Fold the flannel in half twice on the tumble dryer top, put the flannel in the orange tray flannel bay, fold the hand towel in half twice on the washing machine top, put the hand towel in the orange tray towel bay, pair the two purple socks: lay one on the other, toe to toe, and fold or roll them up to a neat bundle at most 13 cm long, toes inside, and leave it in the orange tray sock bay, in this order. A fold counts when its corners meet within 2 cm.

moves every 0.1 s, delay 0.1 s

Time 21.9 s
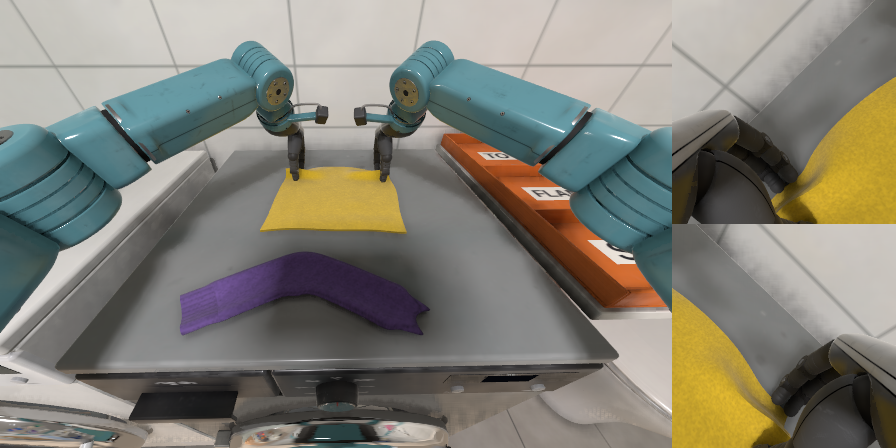C540 R526560371500600499500501600035t515519625i521570625m504570625e574528295 L476560374500600499500499400035t515481625i521432626m504431625e429527296 E500540

R500506500t500505500i500495500m500495500 L500505501t500494500i500506500m500504500
Rt500505500i500495500m500496500 Lt500494500i500506500m500504501
Rt500505500i500495500m500496500 Lt500494500i500506500m500504501
Rt500506500i500495500m500496501 Lt500493500i500506500m500504501
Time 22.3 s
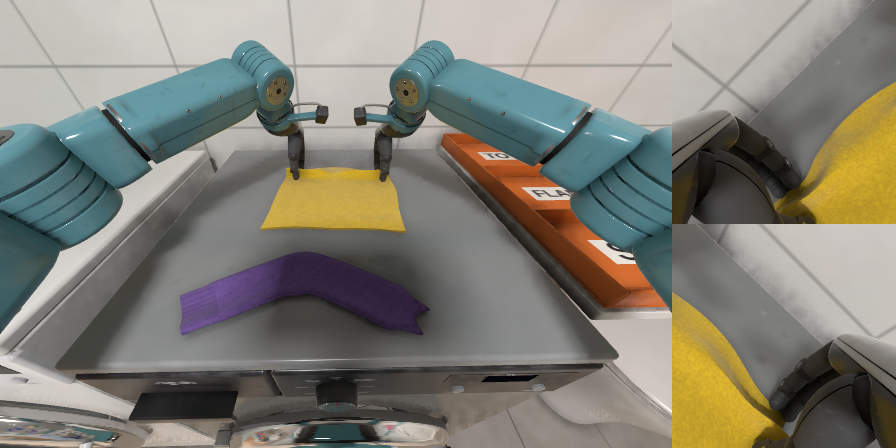C540 R526560371500600499500501600026t515524625i521565625m504564625e574528295 L476560374500600499500499400024t515477625i521439626m504437625e429527296 E500540

Rt500506500i500495500m500496501 L500506501t501493500i500506500m500505500
Rt500506499i500495500m500496500 Lt501492500i500506500m500505500
Rt500507500i500495500m500495500 Lt501492499i500507499m500505500
R500505501i500495500m500495500 Lt501496499i500508499m500505500
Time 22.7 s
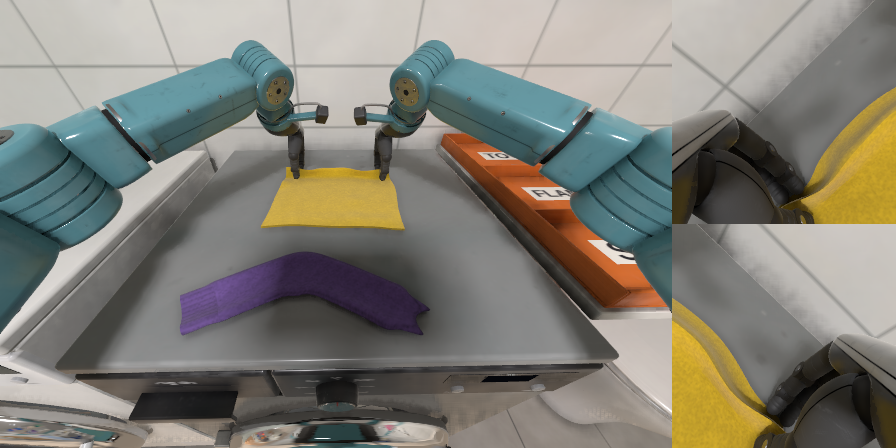C540 R526560371500600499500501600015t515529625i521560626m504559625e574528295 L476560374500600499500499400014t515472625i521445626m504442626e429527296 E500540

Rt500506500i500494500m500495500 Li500508499m500506500
R500506501t500508500i500493500m500495500 Li500507498m500506499
Rt500504499i500492499m500494500 Lt501494499i499504499m500501499
Rm500494500 Lt501489498i499505498m500502498
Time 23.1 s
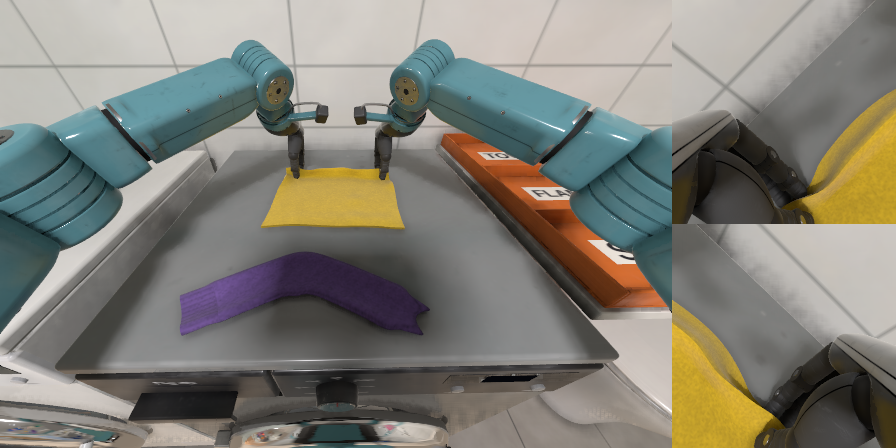C540 R526560371500600499500501600010t515530626i521556627m504554626e574528295 L476560374500600499500499400011t515473625i522450625m504445626e429527296 E500540

Ri500497498m500494499 Lt501485497i499506498m500503498
Rt500506499i500497499m500498499
Rt500511498i500495499 Li499506498
Rt501515496i499492497m500498498 Lt501486496i499508497m500503499
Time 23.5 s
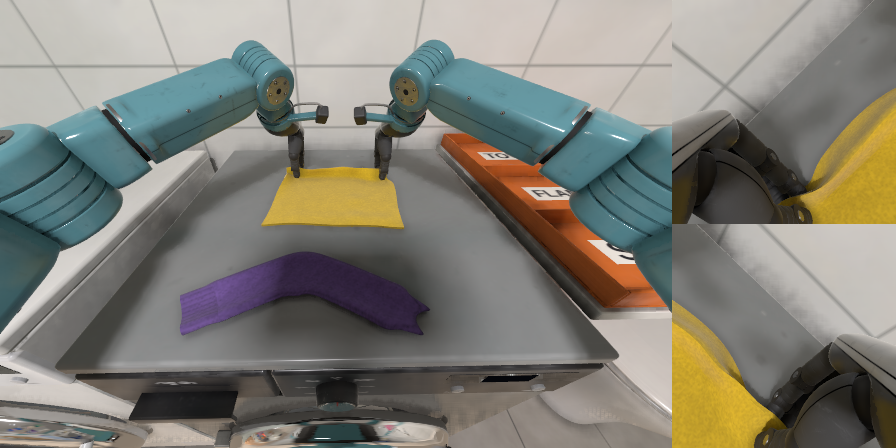C540 R526560371500600499500501600006t515531625i521553626m504551625e574528295 L476560374500600499500499400005t515469625i521451625m504447624e429527296 E500540

Rt502524492i499485494m500494497 Lt503476492i498514494m500506498
Rt503534485i498479489m501489494 Lt504466485i497521489m500509495
Rt503536483i498479489m501488494 Lt505464484i497522488m501509496
Rt503536483 Lt504464484
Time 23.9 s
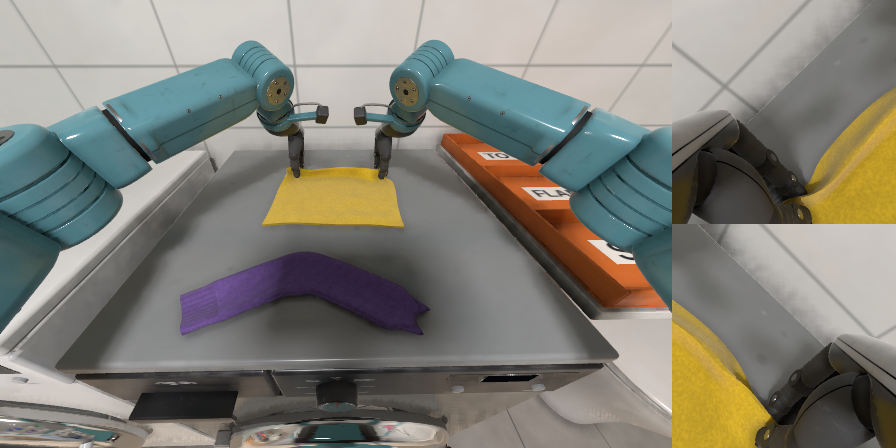C540 R525560371500600499500501600001t516534625i521549625m505551625e574528295 L476560373500600499500499400001t515468624i521453625m504451623e429527296 E500540

Lm501507497
Ri498479489
Lt504464484i497523488m499508496
hold
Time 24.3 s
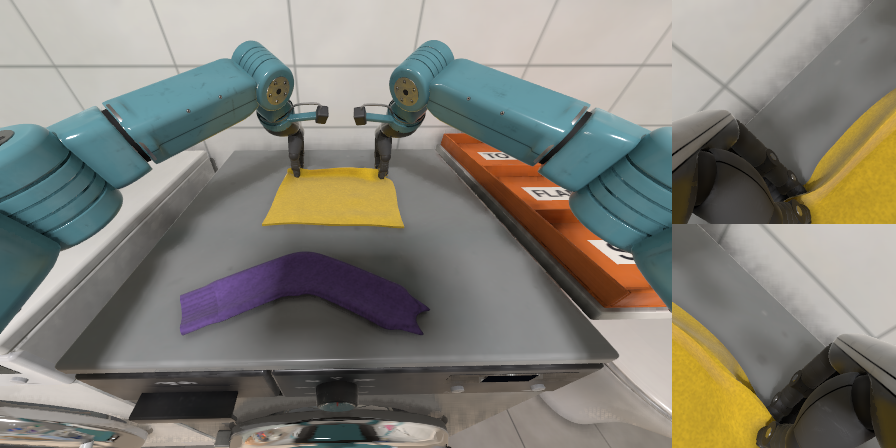C540 R525560371500600499500501600001t516534625i521549625m504550625e574528295 L476560373500600499500499400001t515467625i521452625m505451623e429527296 E500540

Lm500508496
Rt503536483 Lt505463483m501508496
hold
hold
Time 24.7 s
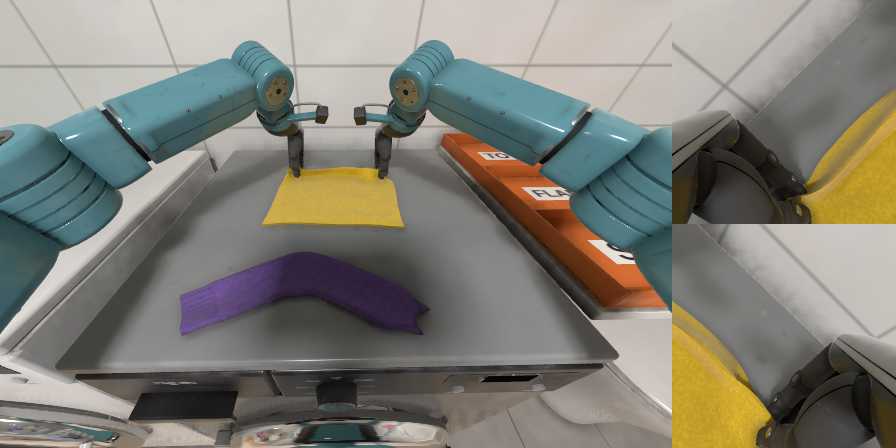C540 R525560371500600499500501600001t516534625i521549625m504550625e574528295 L476560374500600499500499400000t515467625i521452625m503454623e429527296 E500540

R501502501 L500501501
R500498500500500500500 L500497500
R500491499501500500500 L500490499
R500484497 L500483498502500501500
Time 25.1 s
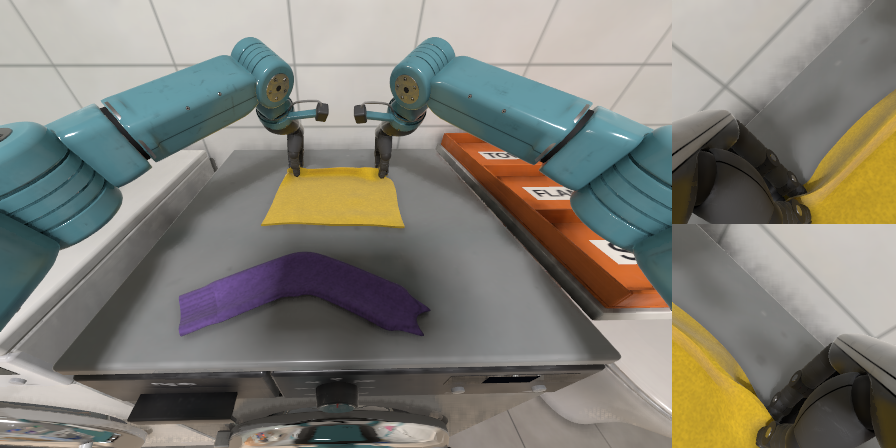C540 R525559371500600499500501600001t516534625i521549625m504550625e574527294 L476558373500600498500498400000t515467625i521452625m503454623e429526295 E500540

R500482495502500500500m501488494 L499480495503500501500
R500483494503500500500 L499482493503500500500
R501485492504500500500 L499484491503500500500
R501486490504500500500t503536483 L499485489503500500500
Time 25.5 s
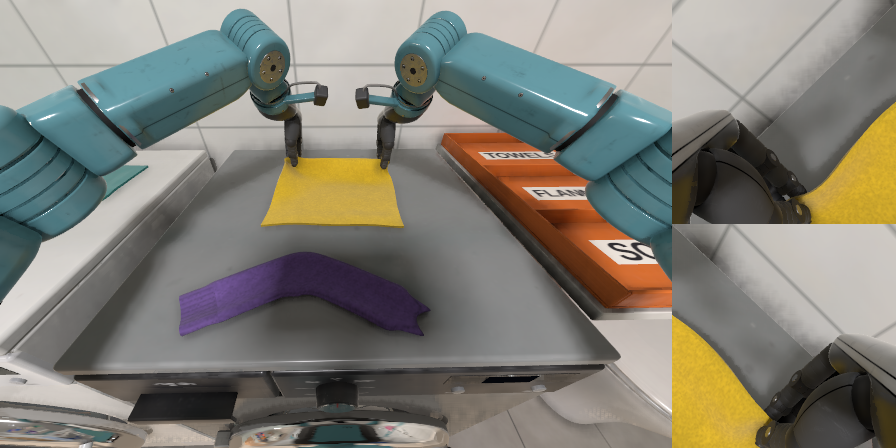C540 R526551368500600503500497600001t517534625i521549625m507550625e576524293 L476551370500600503500503400000t515467625i521452625m503454623e427523294 E500540

R500487487503500500500 L500487487503500500500
R500488486503500500500 L500488486503500500500
R500491489 L500491488503500500500
R501493493501500500500 L500494491
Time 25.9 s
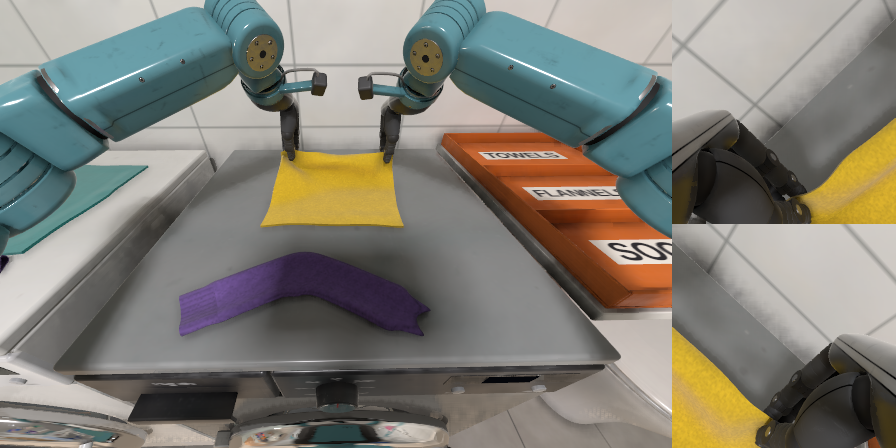C540 R526546363500600508500492600000t517534625i521549625m508550625e581522291 L476545365499600508500508400000t515467625i521452625m503454623e421521293 E500540

R500497496
L500500499
hold
hold
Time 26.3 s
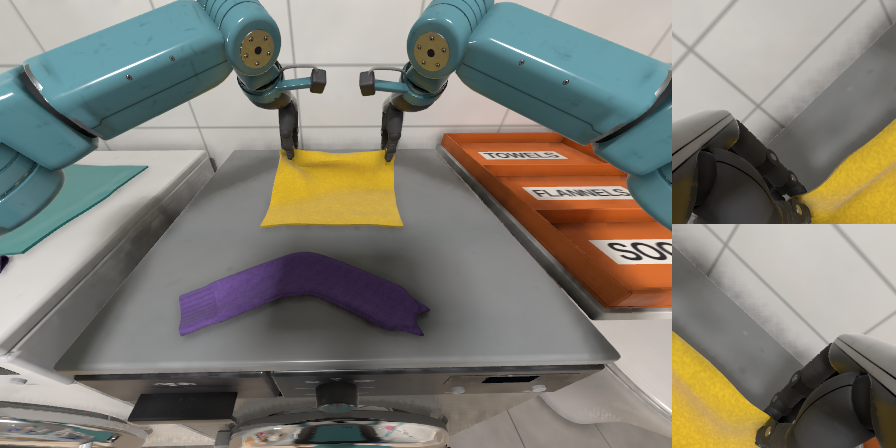C540 R526545362500600508500492600000t517534625i521549625m508550625e581522291 L476545364500600508500508400000t515467625i521452625m503453623e421521292 E500540

hold
hold
R500500500 L500500499
R500498497501500500500 L500499497501500500500
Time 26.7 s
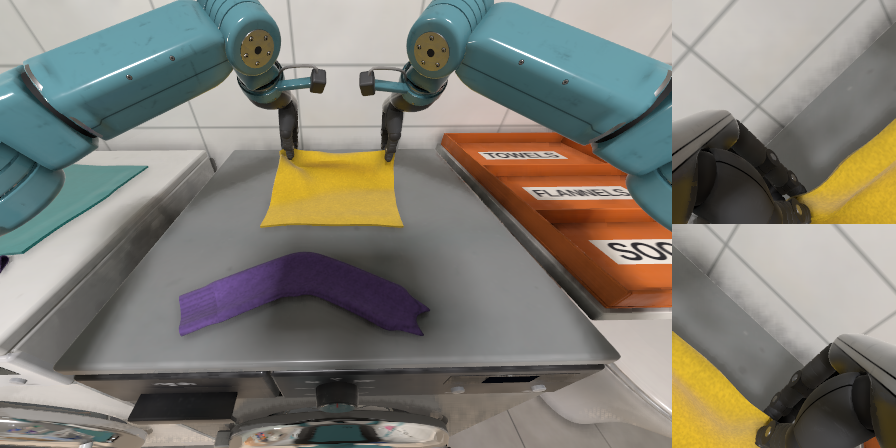C540 R526545362500600508500492600000t517534625i521549625m508549625e581522291 L476545364499600508500508400000t515467625i521452625m503453623e421521292 E500540

R500496493502500500500 L500497493502500500500
R500495488504500500500e511496495 L499496487504500500500e487496495
R499495483505499500500 L499496483505500500500
R500497479506499500500 L499497478506500500500
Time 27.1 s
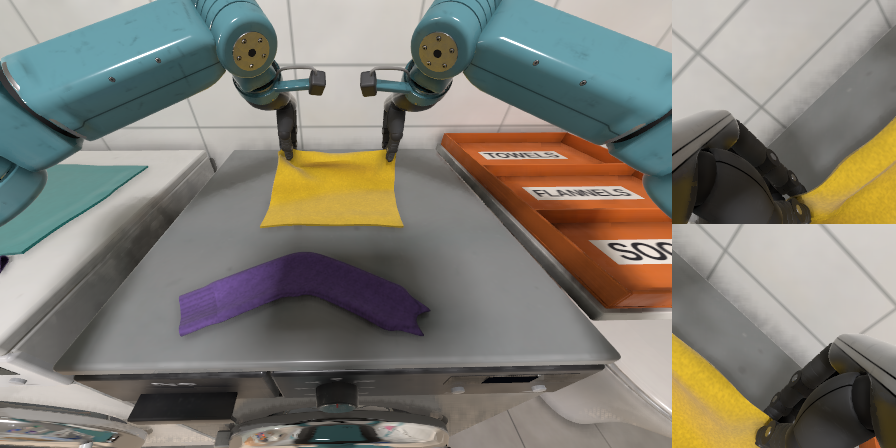C540 R526543358500599513499487599000t517534625i521549625m508549625e585521289 L475543359500599513500513401000t515467625i521452625m503453623e416520291 E500540

R500501477507500500500 L499501476507501499500
R500507477507500500500 L499507477508501499500
R499513478507500500500 L499513478507500500500
R500518482507500500500 L500517481507500501500
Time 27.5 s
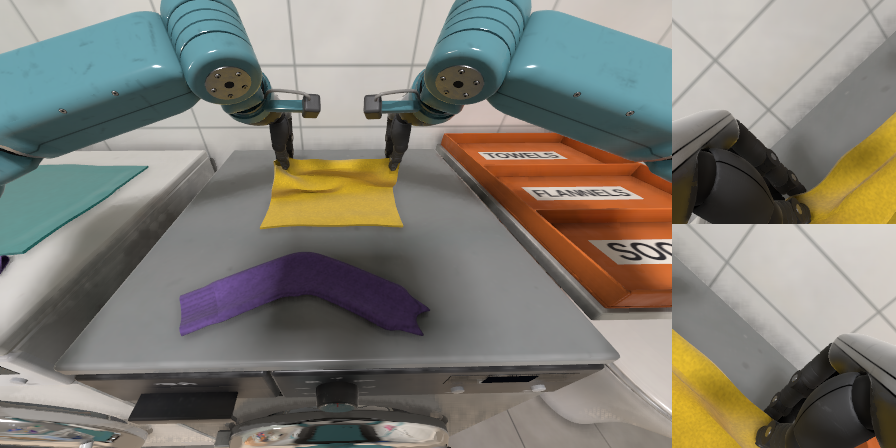C540 R526546348500597524499476597000t517534625i521549625m508549625e593523287 L475546350500597524500524403000t515466625i521451625m503453623e408522288 E500540

R500519485507500500500e511508496 L501519485507500500500e489507497
R500519489506500500500 L500519489505500500500
R500518492504500500500 L500518492503500500500
R501515495 L500514495502500500500
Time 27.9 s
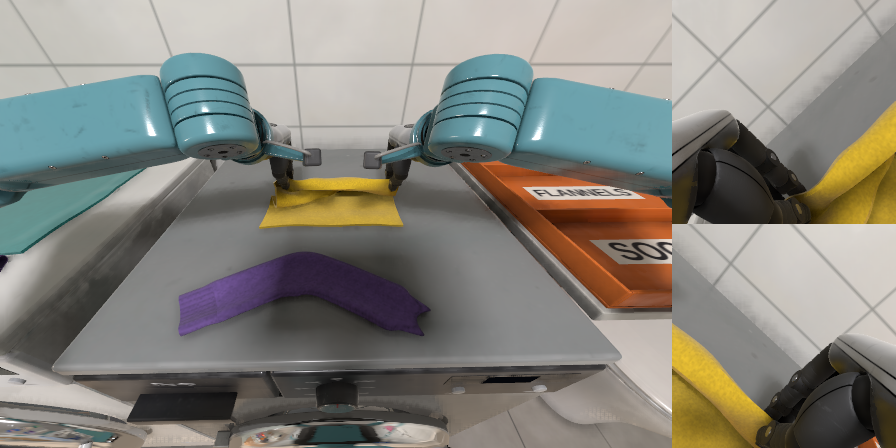C540 R526553343500594533499467594000t517534625i521549625m508549625e596527285 L475553345500595533500533405000t515466625i521451625m503453623e404525287 E500540

R501510497501500500500 L501511497
L501506498501500500500
hold
hold
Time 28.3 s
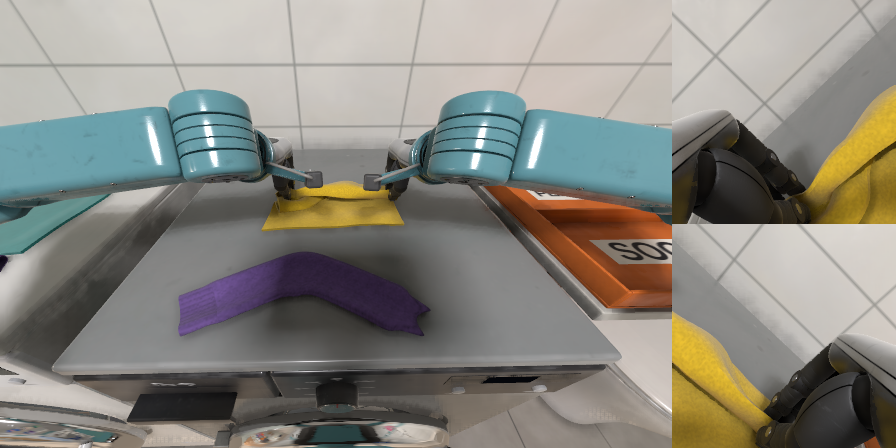C540 R526556343500594534499466594000t517534625i521549625m508549625e597528285 L475556344500594534500534406000t515466625i521451625m503453623e404527287 E500540

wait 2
R500496502 L499496502
R500490504499500500500 L499491504499500500500
R500484507 L500484507498500500500
R500480509498501500500 L500478509497500501500
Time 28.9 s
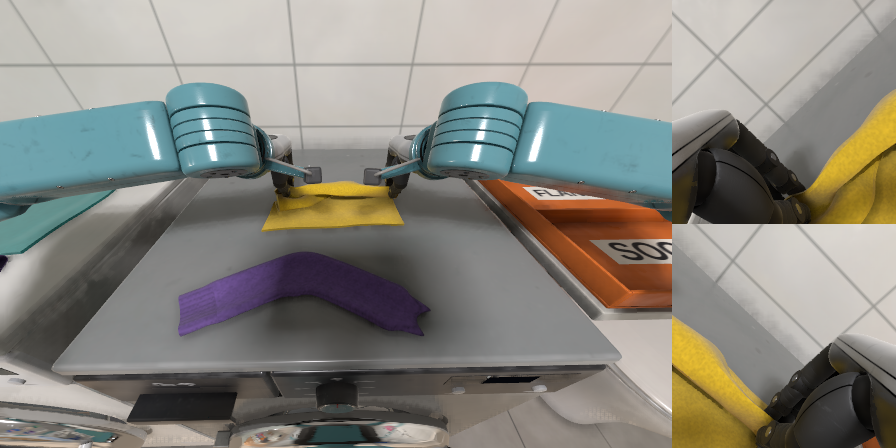C540 R526553344500594533499467594000t517534625i521549625m508549625e596526285 L475553345500594533500533406000t515466625i521451625m503453623e404525287 E500540

R500475512497501500500e491484501 L500473511497500501500
R500471514497500500500 L499470512497499500500
R500471515497500500500 L499469514497500500500
R500473516496500500500 L499471516497500500500e512483500
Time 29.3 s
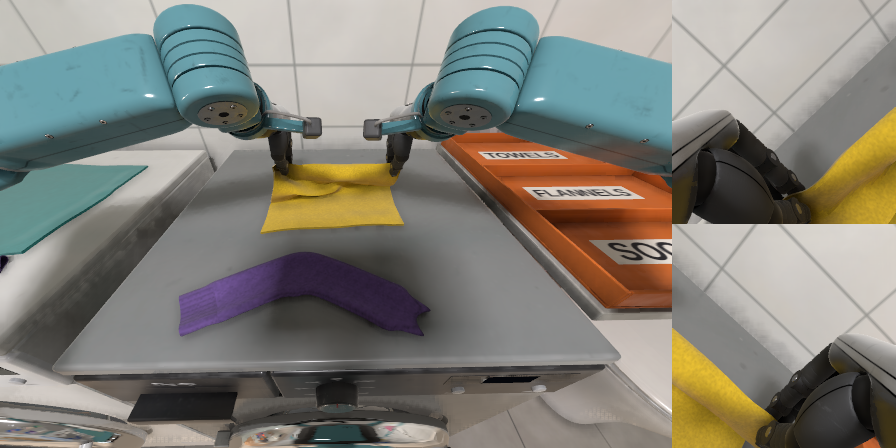C540 R526542349500596529500471596000t517534625i521549625m508549625e592521286 L475542350499596528500528404000t515466625i521451625m503453623e409520288 E500540

R499473517496500500500 L499472518497500500500
R499472517497500500500 L500472517497500500500
R500471516497500500500 L500473515497500500500
R501470514497500500500 L500472513497500500500
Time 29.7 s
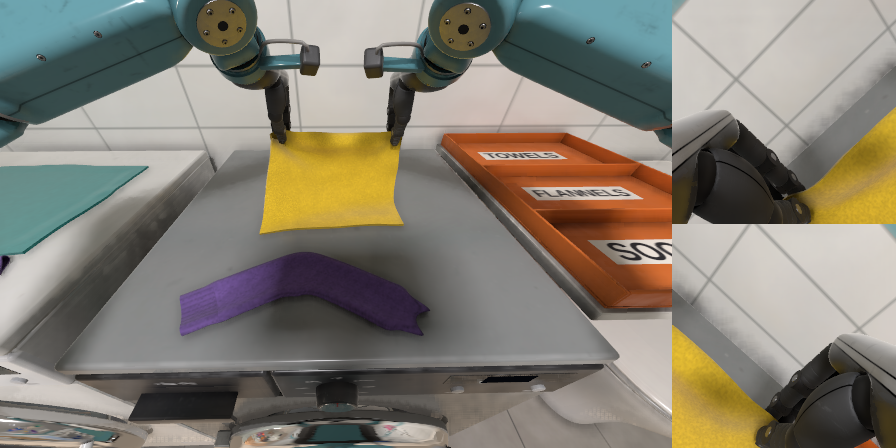C540 R526531356500597523500477597000t516534625i521549625m508549625e585515288 L475530357499597523500523403000t515466625i521451625m503453623e415513288 E500540

R501468512498500500500 L501470511497500500500
R500468510498500500500 L501469510498500500500
R500471508 L500472508499500500500
R500475506499500500500 L499476506499500500500
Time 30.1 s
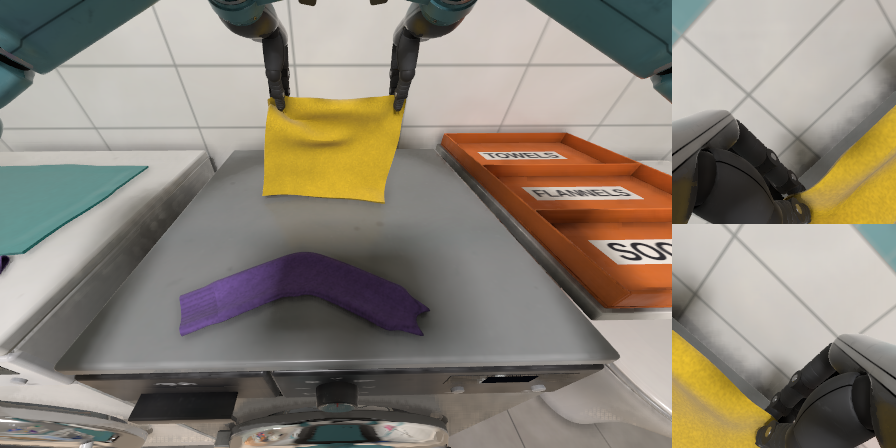C540 R526517361500598519500481598000t516534625i521549625m508549625e576508288 L475518361499598519500519402000t515466625i521451625m503453623e424507288 E500540

R500481504 L500482504
R500487503 L500487503
R500493502 L500493501
L500498500500500500500
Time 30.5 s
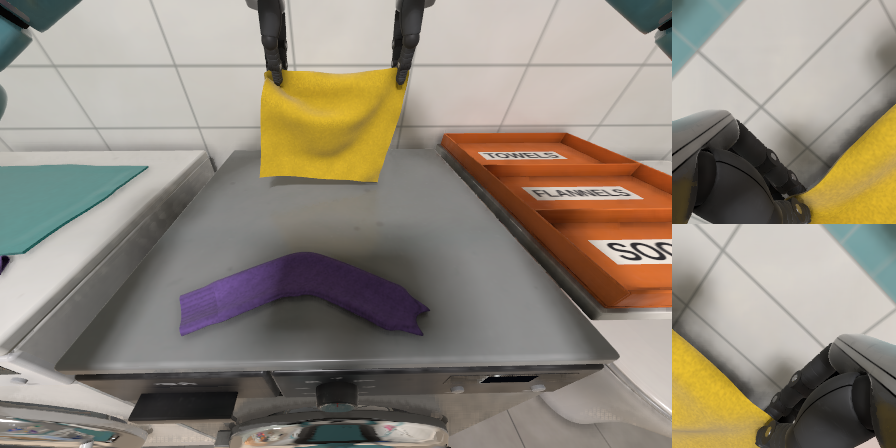C540 R526510362500598518500482598000t516534625i521549625m508549625e572505287 L475510363500598518500518402000t515466625i521451625m503453623e428504287 E500540

hold
hold
hold
hold
